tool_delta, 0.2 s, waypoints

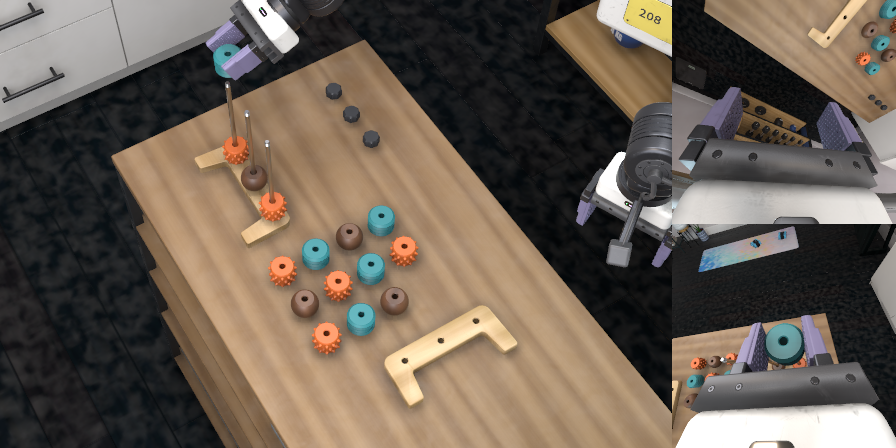R -164 1238 1078, -78 42 -46, -50 0 86, 42. L 360 1132 707, 0 100 0, -81 0 58, 94. Camera 1516, 0 85 53, 100 0 0

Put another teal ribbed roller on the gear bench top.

R488462490500500500486 L500500500500500500500
